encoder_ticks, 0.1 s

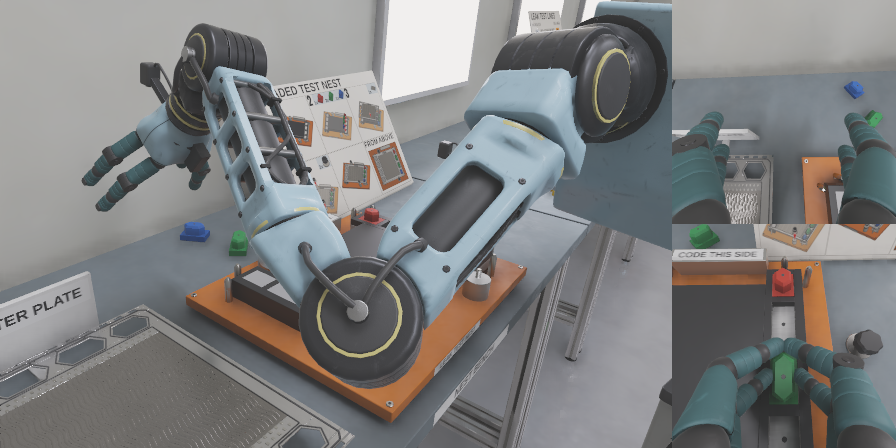R joints 26 13 -74 126 -6 -100 150, 362 46 82, 62 16 -76, 26 -97 0, 0, tips 19 -7 128, 19 7 127, -19 16 131, -19 -18 131. L joints -9 49 33 124 43 -87 106, 464 487 212, 64 21 -74, 25 -97 -6, 112, tips 19 66 131, 19 -66 131, -19 -66 131, -19 66 131. Torso joints 739. Base. Camera -183 688 449, 71 -57 -41, -61 -79 4
2347,2201,1209,3479,1978,910,3758,0,19,-7,128,19,7,127,-19,16,131,-19,-18,131,1942,2602,2426,3461,2542,1061,3256,112,19,66,131,19,-66,131,-19,-66,131,-19,66,131,739,0,0,2048

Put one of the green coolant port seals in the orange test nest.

2346,2202,1208,3478,1978,912,3759,6,19,-11,130,19,13,129,-19,10,129,-19,-12,129,1960,2610,2414,3452,2560,1029,3307,112,19,66,131,19,-66,131,-19,-66,131,-19,66,131,740,0,0,2048
